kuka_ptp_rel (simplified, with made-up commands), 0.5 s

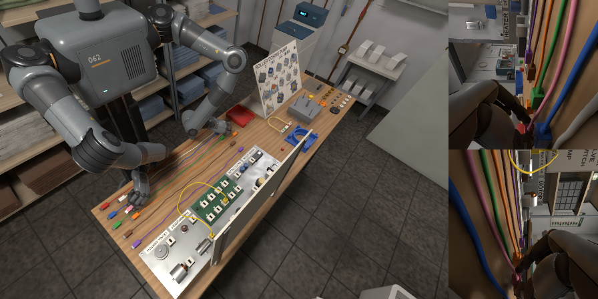R joints 76 17 -129 100 -133 110 -60, 341 -225 21, 1 -80 -60, 96 -17 23, 0, tips 14 35 124, 25 59 126, 6 44 66, -13 40 59. L joints 71 40 -133 111 -154 107 -63, 338 355 22, 1 80 -60, -96 -17 -24, 1, tips 15 -33 123, 25 -58 125, 6 -44 66, -13 -41 58. Torso joints 797. Base. Camera 791 -278 858, -36 49 -79, 75 66 8

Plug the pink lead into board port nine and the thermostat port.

R: PTP_REL {A1 15.52, A2 12.43, A3 2.90, A4 17.78, A5 2.77, A6 -10.93, A7 5.85}
R: GRIP(0.0)
R: SET_thumb({thumb_x -0.2, thumb_y 1.0, thumb_z -1.0})
R: SET_index({index_x 0.0, index_y -0.2, index_z -1.1})
R: SET_middle({middle_x 0.0, middle_y 1.0, middle_z -2.5})
R: SET_ring({ring_x -0.2, ring_y 2.0, ring_z -1.4})
L: PTP_REL {A1 18.03, A2 13.31, A3 2.72, A4 18.72, A5 5.80, A6 -9.79, A7 1.30}
L: GRIP(0.0)
L: SET_thumb({thumb_x 0.9, thumb_y -0.8, thumb_z -0.4})
L: SET_index({index_x 0.0, index_y 1.1, index_z -1.0})
L: SET_middle({middle_x 0.0, middle_y -1.1, middle_z -1.7})
L: SET_ring({ring_x -0.2, ring_y -1.0, ring_z -1.0})
